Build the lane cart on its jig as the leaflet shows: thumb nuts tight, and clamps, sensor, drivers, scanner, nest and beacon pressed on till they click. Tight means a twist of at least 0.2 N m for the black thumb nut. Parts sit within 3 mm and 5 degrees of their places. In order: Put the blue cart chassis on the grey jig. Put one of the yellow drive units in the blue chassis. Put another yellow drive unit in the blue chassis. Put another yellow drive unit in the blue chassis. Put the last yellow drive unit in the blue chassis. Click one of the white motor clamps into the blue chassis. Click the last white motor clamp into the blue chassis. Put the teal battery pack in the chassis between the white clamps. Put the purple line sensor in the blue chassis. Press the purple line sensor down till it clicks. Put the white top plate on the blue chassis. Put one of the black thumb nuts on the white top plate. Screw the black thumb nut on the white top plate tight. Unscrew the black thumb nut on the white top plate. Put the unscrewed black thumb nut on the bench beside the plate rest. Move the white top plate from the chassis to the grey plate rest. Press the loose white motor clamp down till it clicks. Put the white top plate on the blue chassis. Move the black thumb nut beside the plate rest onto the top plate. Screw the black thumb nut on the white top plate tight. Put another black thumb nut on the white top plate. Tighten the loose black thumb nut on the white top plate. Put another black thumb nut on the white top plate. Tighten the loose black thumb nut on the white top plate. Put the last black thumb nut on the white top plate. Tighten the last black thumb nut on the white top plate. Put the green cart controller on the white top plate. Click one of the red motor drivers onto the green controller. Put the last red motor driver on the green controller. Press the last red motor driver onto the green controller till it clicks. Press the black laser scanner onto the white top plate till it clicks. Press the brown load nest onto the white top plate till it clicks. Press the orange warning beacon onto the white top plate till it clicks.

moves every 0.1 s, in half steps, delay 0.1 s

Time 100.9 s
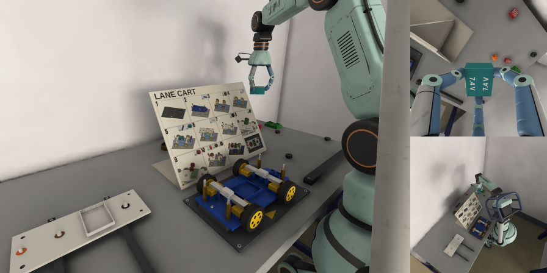C521 R557523477499600501564500576055t500466647i531518648m467519646e578456395

R484490376498470498500
R474514378498472500500
R469530383498474500500
R466540387498476500500
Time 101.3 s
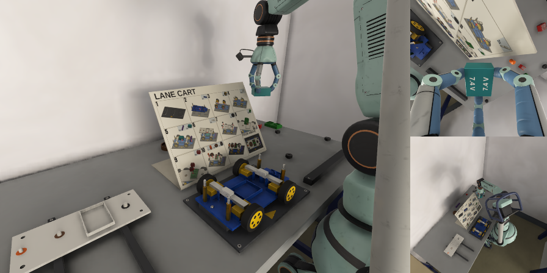C521 R554523451500600501547499589055t500466647i531518648m467519646e582446372

R462546386498476502500
R462548386498476502500
R464548388498476502500
R462548388498476500500
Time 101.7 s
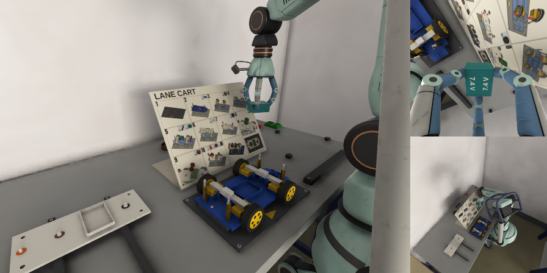C521 R546533426500600501530499595055t500466647i531518648m467519646e590444358

R462546388498476500500
R462546388498476502500
R462548386498476502500
R462548386498478502500
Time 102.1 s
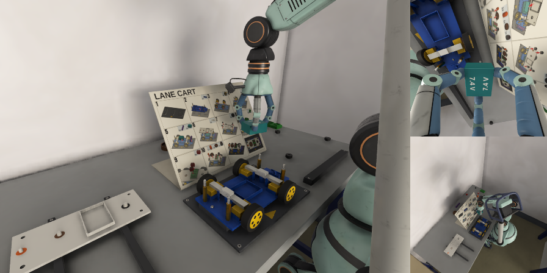C521 R538544402501600501512499599055t500466647i531518648m467519646e599443354

R464548388498478502500
R463552390496476501500
R465556393496476501500
R472556417498480502500
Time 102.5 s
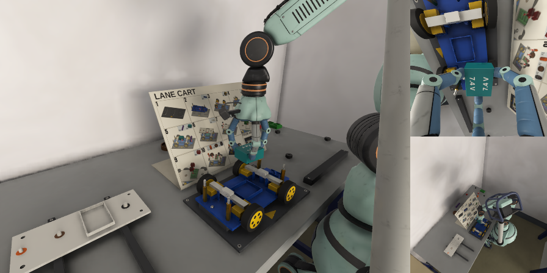C521 R529557375501600501492499600055t500466647i531518648m467519646e598444363

R483552443498484502500
R490542469498490502500
R496528489
R498512498
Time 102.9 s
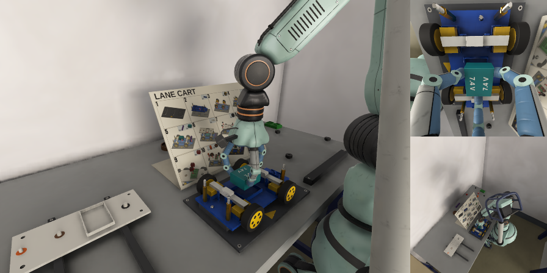C521 R527565367501600501484499599055t500466647i531518648m467519646e591444365

hold
hold
R500500500
hold
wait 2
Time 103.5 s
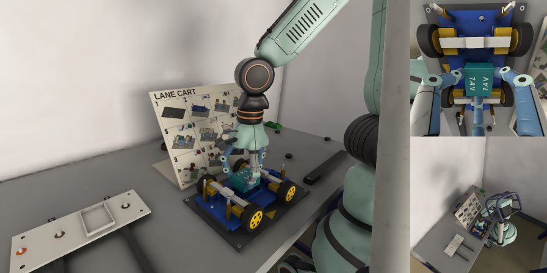C521 R526566367500600500484500599055t500466647i531518648m467519646e590444365

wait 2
R502500498500498500500
R505504497498496502500
R505508497497496504500
R505508497499498504500
R503504496
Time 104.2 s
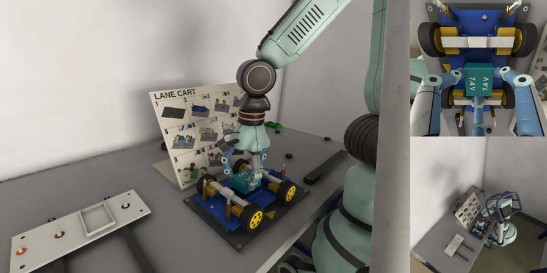C521 R527567367499600499482501598055t500466647i531518648m467519646e590444365

R500502498
R500506500
R500510500
R500510500
